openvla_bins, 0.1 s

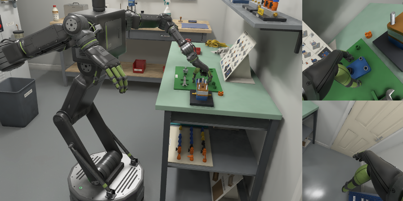R -142 -54 896, -2 90 43, 92 18 -34, 96, tips 15 -12 123, 21 106 124, 4 106 125, -13 107 122, -28 104 102. L 311 -119 1615, -3 89 46, -99 -9 11, 75, tips 15 -2 125, 24 -91 126, 6 -92 125, -10 -40 66, -21 -39 59. Base. Camera 1489, 2 -90 -44

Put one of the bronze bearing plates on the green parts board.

128 128 128 128 128 128 255 128 128 128 128 128 128 128 128 128 128 128 128 128 128 128 128 119 121 128 128 128 198 128 128 128 128 128 128 128 128 128 128 128 128 128 128 128 128 128 128
